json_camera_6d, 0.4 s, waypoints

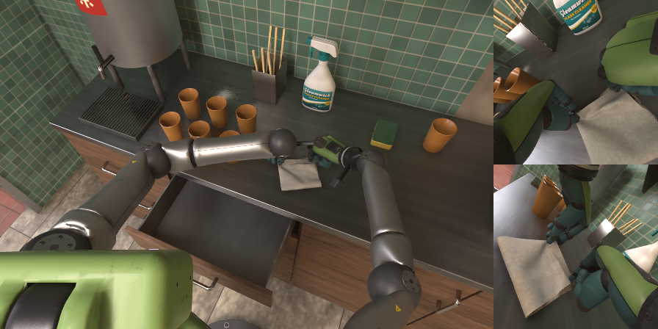R 207 -16 1033, -19 29 94, -65 -75 10, 0, tips 21 44 80, 17 49 125, 6 44 74, -10 40 66, -23 39 59. L 114 -12 1029, 6 63 77, 2 77 -63, 0, tips 8 -44 124, 17 -51 126, 2 -55 129, -13 -47 121, -28 -49 109. Camera 1771, -7 -56 -82
{"right": {"position": [0.207, -0.016, 1.033], "rotation": [-0.733, 0.591, -0.336, -0.652, -0.751, 0.102], "gripper": 0.000, "thumb": [0.021, 0.044, 0.080], "index": [0.017, 0.049, 0.125], "middle": [0.006, 0.044, 0.074], "ring": [-0.010, 0.040, 0.066], "little": [-0.023, 0.039, 0.059]}, "left": {"position": [0.114, -0.012, 1.029], "rotation": [0.998, -0.052, -0.037, 0.017, 0.773, -0.634], "gripper": 0.000, "thumb": [0.008, -0.044, 0.124], "index": [0.017, -0.051, 0.126], "middle": [0.002, -0.055, 0.129], "ring": [-0.013, -0.047, 0.121], "little": [-0.028, -0.049, 0.109]}}

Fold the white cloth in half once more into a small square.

{"right": {"position": [0.208, -0.015, 1.034], "rotation": [-0.734, 0.591, -0.335, -0.652, -0.751, 0.104], "gripper": 0.000, "thumb": [0.021, 0.045, 0.080], "index": [0.017, 0.047, 0.124], "middle": [0.006, 0.044, 0.074], "ring": [-0.010, 0.040, 0.067], "little": [-0.023, 0.039, 0.059]}, "left": {"position": [0.111, -0.010, 1.030], "rotation": [0.998, -0.062, -0.024, 0.038, 0.832, -0.554], "gripper": 0.000, "thumb": [0.017, -0.066, 0.115], "index": [0.020, -0.036, 0.119], "middle": [0.005, -0.041, 0.122], "ring": [-0.013, -0.047, 0.121], "little": [-0.027, -0.048, 0.109]}}
